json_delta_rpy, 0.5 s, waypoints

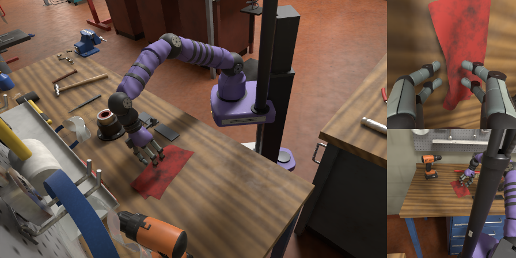R 414 506 916, -24 18 -95, -77 56 30, 37, tips 18 -27 147, 18 26 146, -18 26 146, -18 -26 147. Camera 188 1103 1618, 7 -73 -68, -99 0 -11

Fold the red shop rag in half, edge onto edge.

{"arm": {"position": {"x": 31.0, "y": 38.7, "z": 21.2}, "rotation": {"roll": -7.0, "pitch": -12.0, "yaw": 0.6}, "grip": 0.28, "thumb": {"thumb_x": 0.0, "thumb_y": 0.6, "thumb_z": 0.2}, "index": {"index_x": 0.0, "index_y": -0.1, "index_z": 0.2}, "middle": {"middle_x": 0.0, "middle_y": -1.1, "middle_z": 0.0}, "ring": {"ring_x": 0.0, "ring_y": 0.5, "ring_z": 0.0}}}
